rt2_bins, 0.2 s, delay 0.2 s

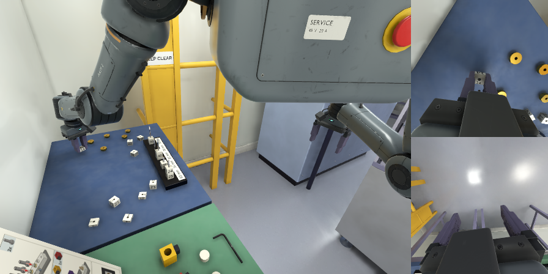R 301 -340 136, 0 0 -100, -87 -50 0, 94. L 441 683 38, 8 12 -99, 82 -58 0, 23. Base. Camera -340 197 538, 86 -8 -50, -7 -100 3

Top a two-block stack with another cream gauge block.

0 128 128 128 128 128 128 0 112 94 138 128 128 147 254 128 128 128
